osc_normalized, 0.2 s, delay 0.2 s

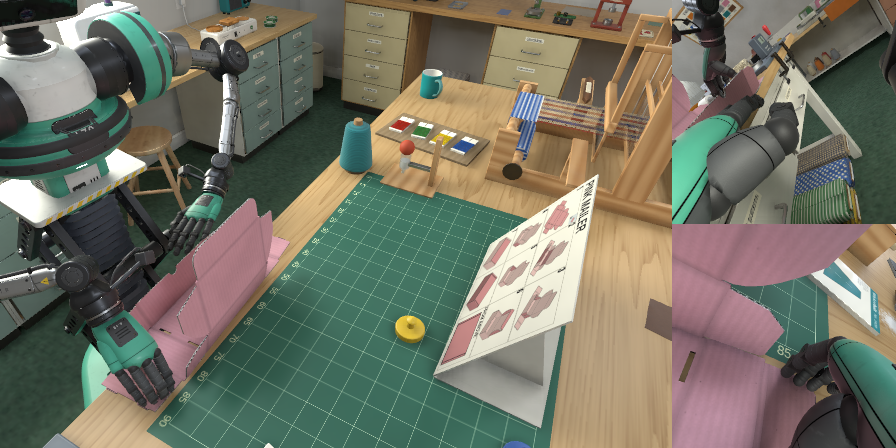R 452 -208 896, 0 0 -100, 99 -15 0, 77, tips 13 2 125, 21 94 125, 4 94 124, -12 95 121, -28 96 106. L 228 104 850, 14 -40 -91, -29 86 -42, 45, tips 53 -88 74, 27 -144 97, 4 -153 102, -18 -145 98, -40 -122 87. Base. Camera 949 -414 1615, -39 66 -64, 85 53 3

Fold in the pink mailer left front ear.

[0.000, 0.000, 0.000, 0.000, 0.000, 0.000, -0.63, 0.000, 0.000, 0.000, 0.000, 0.000, 0.000, 0.000, 0.000, 0.000, 0.000, 0.000, 0.000, 0.000, 0.000, 0.000, 0.003, 0.108, -0.008, 0.008, 0.003, 0.013, 0.05, 0.000, 0.000, 0.000, 0.000, 0.000, 0.000, 0.000, 0.000, 0.000, 0.000, 0.000, 0.000, 0.000, 0.000, 0.000, 0.000, 0.000, 0.000]
